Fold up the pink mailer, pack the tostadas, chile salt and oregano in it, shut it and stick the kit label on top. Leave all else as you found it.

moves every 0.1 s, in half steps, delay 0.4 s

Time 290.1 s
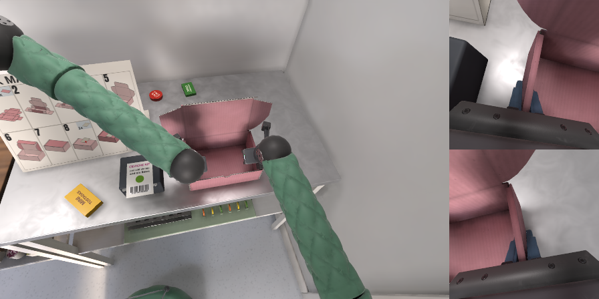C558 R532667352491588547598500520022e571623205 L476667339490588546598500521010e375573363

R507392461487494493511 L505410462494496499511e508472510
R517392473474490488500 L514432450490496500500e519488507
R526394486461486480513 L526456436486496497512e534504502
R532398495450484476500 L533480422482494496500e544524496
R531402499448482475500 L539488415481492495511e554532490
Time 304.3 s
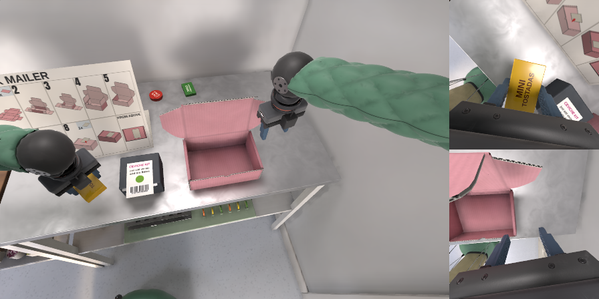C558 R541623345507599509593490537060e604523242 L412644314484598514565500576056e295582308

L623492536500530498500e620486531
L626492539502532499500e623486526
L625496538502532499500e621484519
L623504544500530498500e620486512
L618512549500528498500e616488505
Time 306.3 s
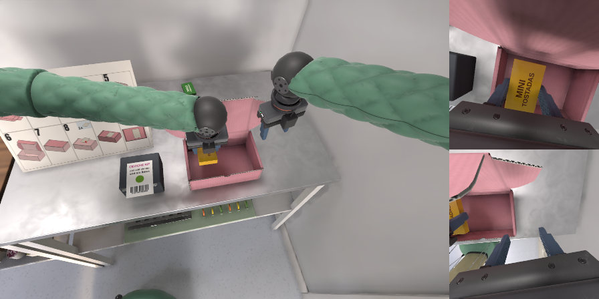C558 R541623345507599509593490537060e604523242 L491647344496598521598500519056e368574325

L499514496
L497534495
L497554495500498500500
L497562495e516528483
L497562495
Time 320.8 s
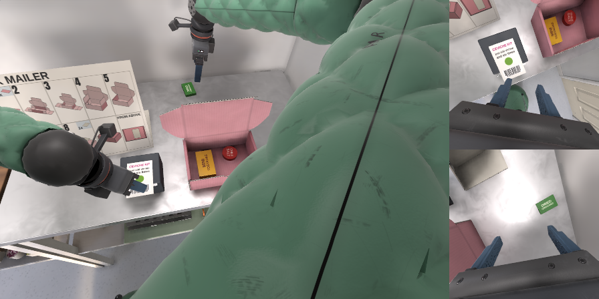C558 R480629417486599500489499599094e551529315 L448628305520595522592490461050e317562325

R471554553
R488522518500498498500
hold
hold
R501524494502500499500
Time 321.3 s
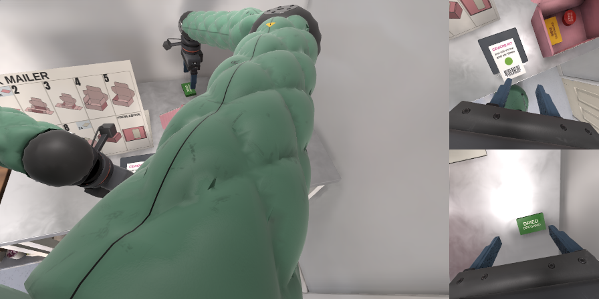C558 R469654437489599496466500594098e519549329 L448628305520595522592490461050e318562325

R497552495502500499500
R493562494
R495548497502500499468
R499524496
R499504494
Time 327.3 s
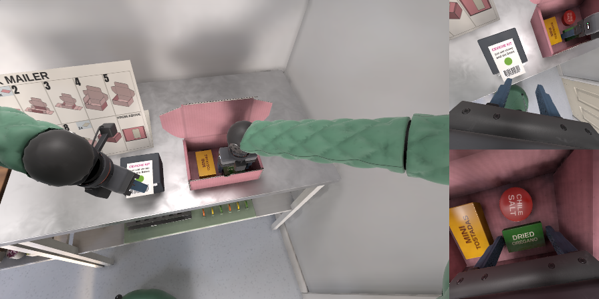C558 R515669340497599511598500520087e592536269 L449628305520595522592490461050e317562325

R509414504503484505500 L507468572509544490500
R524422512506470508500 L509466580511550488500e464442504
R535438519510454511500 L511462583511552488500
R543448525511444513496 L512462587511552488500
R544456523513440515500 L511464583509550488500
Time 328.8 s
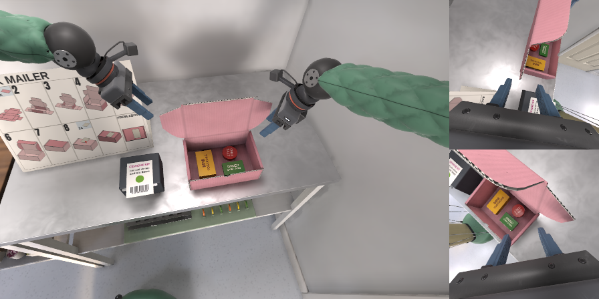C558 R537625354461591510536505593057e604524240 L453614356553585504521491403050e303538326

R510476589509466506500
R502486544503484503500
R499490506502496500500
hold
hold
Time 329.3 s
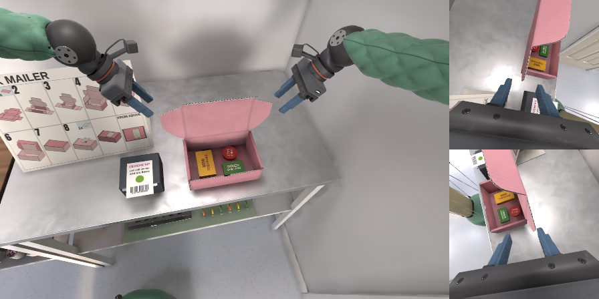C558 R546616368448586498491497600053e599523255 L453614357553585504520492402050e303538326

hold
R498500500
R498500500 L495500503
hold
hold
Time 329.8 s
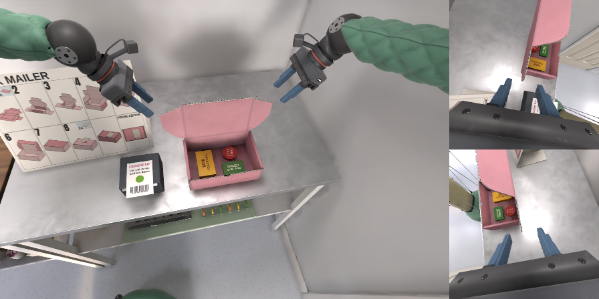C558 R547614376447584494480494598053e597524260 L453614357553584504520492402050e303538326

hold
hold
R499496498
R496496499 L496498499 B499499500
R493496502 L493498502 B498499500
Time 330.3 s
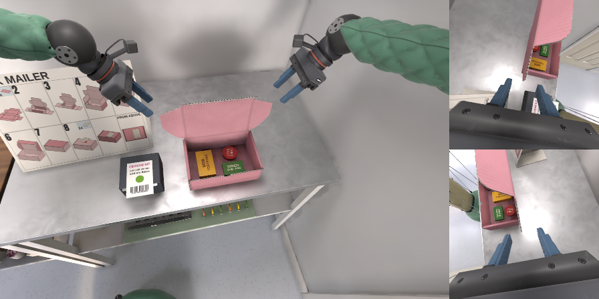C558 R547614377447585494480494598053e597524260 L452614357553584503520491402050e302539326

R493496502 L493498502 B498498500
R493496502 L493496502 B497498500
R493496504 L491498504 B496497500
R488496505 L488496505 B496497499
R488494507 L488496507 B496496499
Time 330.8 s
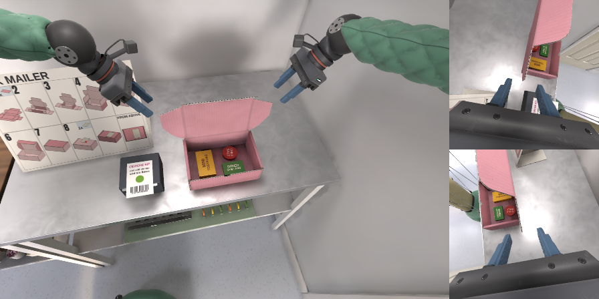C558 R547614377447585494480494598053e597524260 L452614357553585503520491402050e302539325

R487496509 L489498510 B495495500
R487496511 L487498509 B494495500
R487496511 L487496509 B493495499
R485494513 L483496510 B492494499
R482494514 L483496510500498500500 B492493500
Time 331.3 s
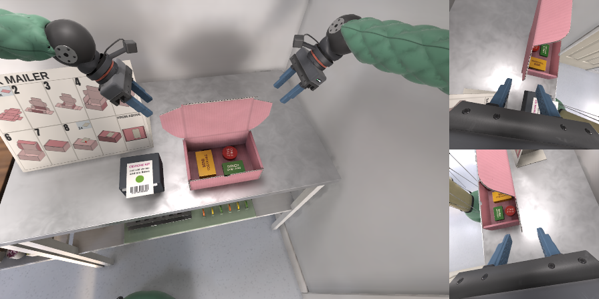C558 R547614376447585494480494598053e598524260 L452614357553584503520491402050e303539323

R482496514 L482496514 B492493499
R482498516 L484498517 B491493499
R481498518500498500500 L481498518 B491493499
R479496520 L479496518 B490492499
R479496520e474502547 L477496519e502502500 B490491499
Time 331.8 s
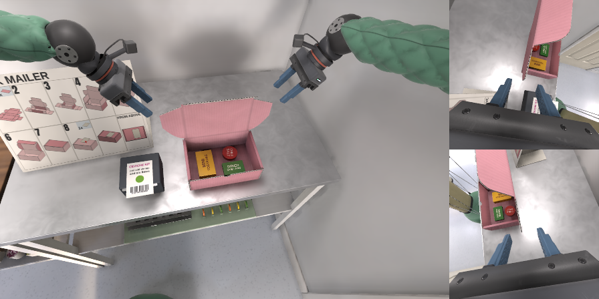C558 R547614377447584494480494598053e599524261 L452614357553585503520491402050e304539319

R477496519 L479498518 B489491499
R477494519 L479494520 B489491499
R476494521 L477498519 B489491499
R476494523 L476496521 B488490499
R475496525 L476498523 B487490499
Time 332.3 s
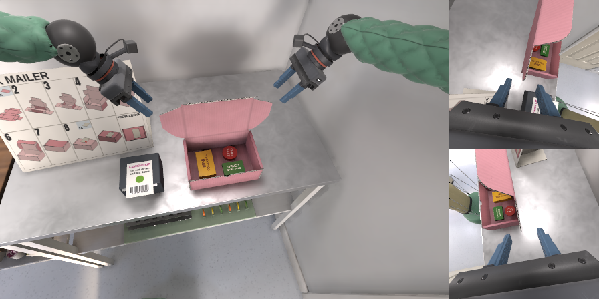C558 R547614377447584494480494598053e600524261 L452614357553585503520491402050e306539313

R476496523 L474496523 B487490499
R474496525 L474496525500498500500 B487490499
R471496526 L474498525 B487489499
R474496525e462504557 L474498523 B487489499
R473496526e460506554 L474498525e504506501 B487489499
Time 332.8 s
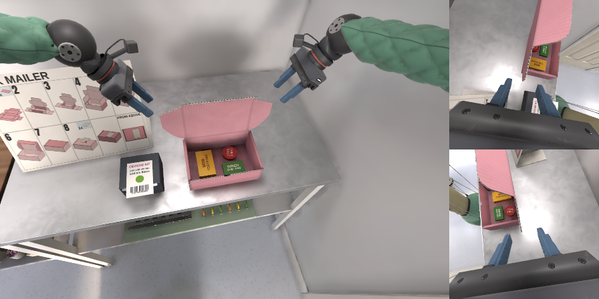C558 R547614377447584494480494598053e602525261 L452614357553585503520491402050e309539306

R473496528500498498500 L473496526 B486489499
R471496526 L471494526 B486488499
R473496526 L471496526 B486488499
R473496526 L474496525 B486489498
R471496526 L474498525 B486489498
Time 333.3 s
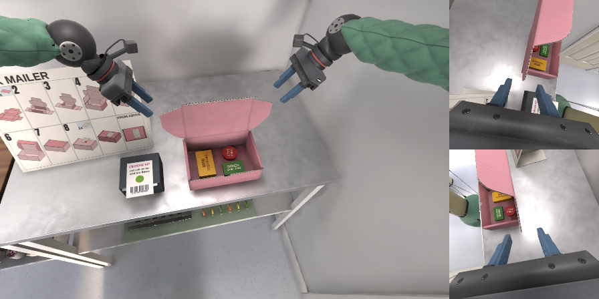C558 R547614377447584494480494598053e602524261 L452614357553585503520491402050e312540299

R471494526 L471498526502498500500 B486489499
R471494528e452510554 L471498526 B486489499
R473496528500500500500 L472498524 B486488499
R471496528 L471496526 B486488499
R474498525 L474498525 B486489499
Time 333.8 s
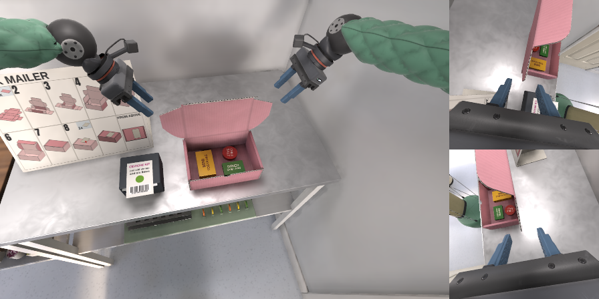C558 R547614377447585494480495598053e603526261 L452614358553585503519491402050e316541290

R474496525 L475494525 B487489499
R473496526 L472496524 B486489499
R471496526 L471498526e515510508 B486489499
R474494525e447516549 L474496525500498500500 B487489498
R471494526502498500500 L476494523 B487489499
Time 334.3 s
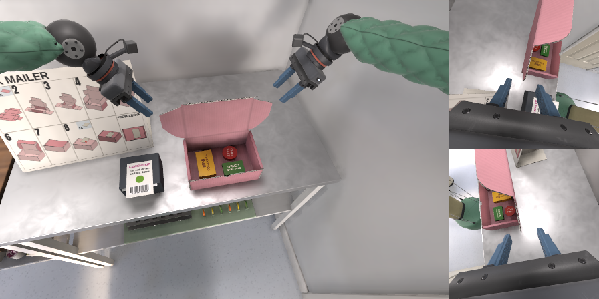C558 R547614377447585494480495598053e602527260 L452614358553585504520492402050e321541282

R477494525 L476496523 B488490499
R476498523 L474500523 B488490499
R476496523 L476498521 B488490499
R474496521 L477496519 B488490499
R477494519 L479494520 B489491499
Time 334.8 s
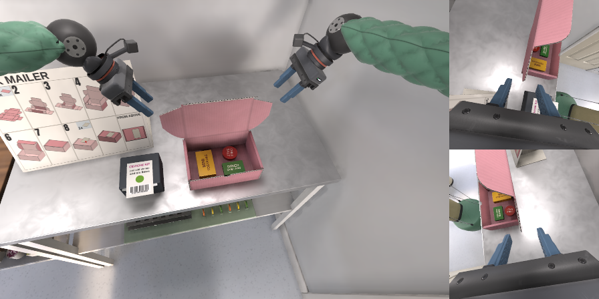C558 R547614377447584494480494598053e601527260 L452614358553585504520491402050e326541276

R479494518 L479496520 B489491499
R479496520 L479496520 B490492499
R481496518 L480498516 B490492499
R479496518e438518543 L480496516e519506509 B491492499
R480496516 L482498514 B491493500
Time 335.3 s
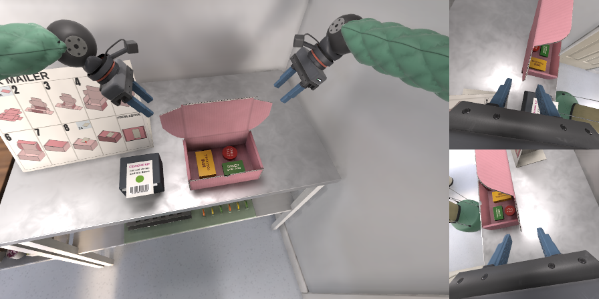C558 R547614377447584494480494598053e600530258 L452614357553585503520491402050e331542269

R484494515 L484494515 B492494499
R483496512 L483498512500498500500 B492494499
R485496511 L485496513 B493494500
R483496510500498500500 L487496511 B493494500
R487496509 L489496510 B494495499
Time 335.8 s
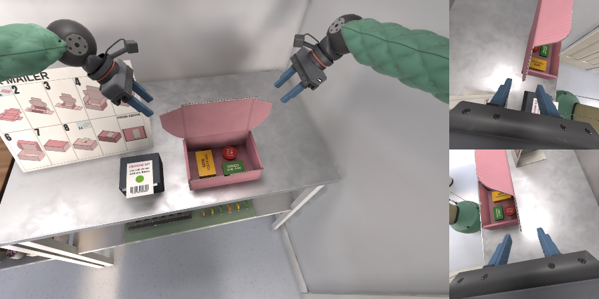C558 R547614377447584494480494598053e597530258 L452614358553585503520491402050e336542265

R488496507 L488498507 B494495499
R490496506 L488496507 B495496500
R490496506 L490496506 B496497500
R491496504 L491496504 B497497499
R491496502 L491498502 B497498500
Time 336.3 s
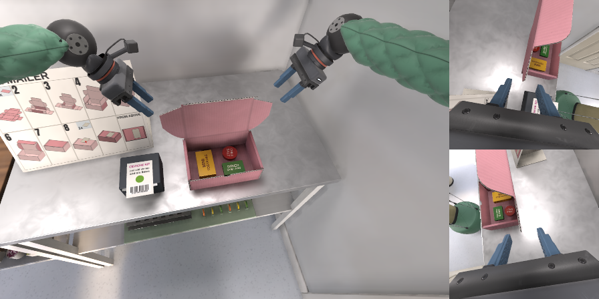C558 R547614377446584494480494598053e595532257 L453614357553585504520491402050e339543261

R496496501 L493498502 B498498500
B498499500
R498494500
hold
L496496499
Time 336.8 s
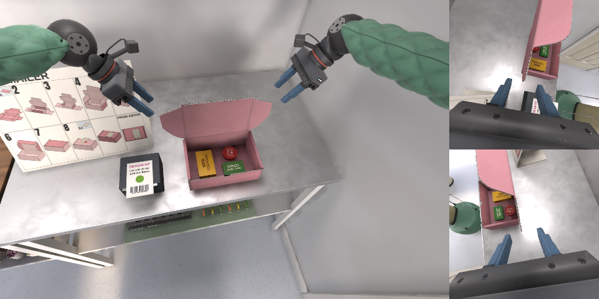C558 R547614377446584494480494598053e594532256 L453614357553585503520491402050e341543259

hold
hold
hold
hold
R498494493
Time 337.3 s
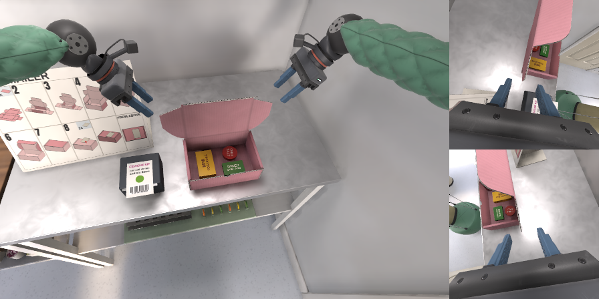C558 R547614377447584494480494598053e594533256 L452614357553585504520491402050e342543259

Re463542518
R497496495e463562516
Re462570513
Re460564513
Re455562518
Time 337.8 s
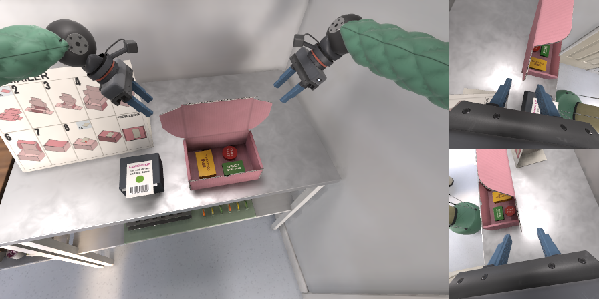C558 R547614377447584494480494598053e594532256 L452614357553585504520491402050e342543259

Re453556517
Re450552519
R497496497e448552518
Re444552519
Re444548519
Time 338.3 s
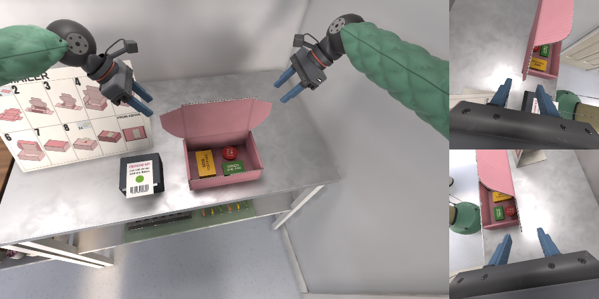C558 R547614377447584494480494598053e595545254 L452614358553585504520491402050e342543259

Re441542521
Re440540520
Re439536522
Re439532522
Re437530524
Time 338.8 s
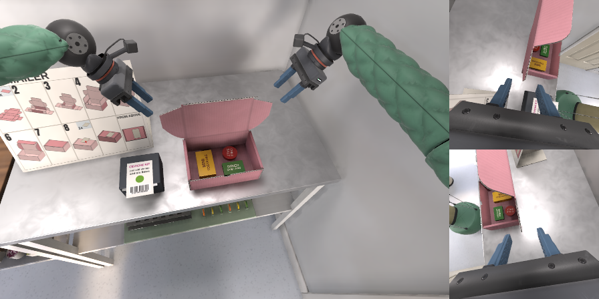C558 R547614377447584494480494598053e593557252 L452614357553585504520491402050e341543259

Re432528525
Re432524525
Re432518525
Re432514527
Re432510527
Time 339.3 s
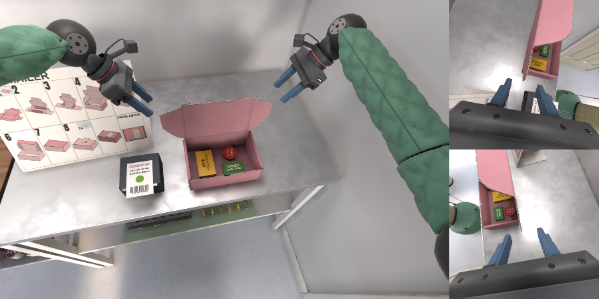C558 R547614377447584494480494598053e587568251 L452614357553585504520491402050e342543259

Re434506527
Re436502528
Re433498529 L499496496
Re435492530
Re438488528
